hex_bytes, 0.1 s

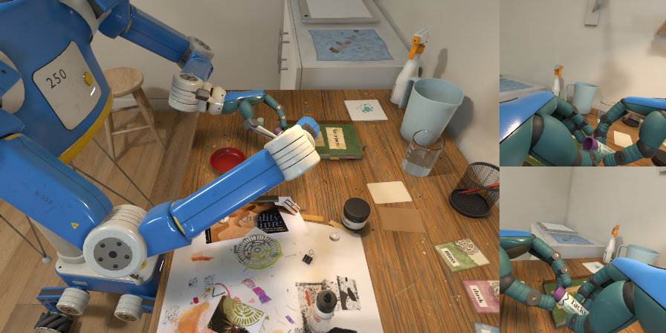R 80 486 566, -25 82 52, 73 -20 66, 14, tips 16 32 124, 22 61 125, 5 62 124. L 50 466 593, 64 55 -55, -74 23 -63, 20, tips 15 -29 124, 24 -65 126, 7 -65 125. Base. Camera 598, -1 70 71, 100 2 0

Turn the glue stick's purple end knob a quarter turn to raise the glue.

800800800800800800FFA80080080080080080080080080080480180A800800800E337FE81B80380280F8048017F17FE800800800
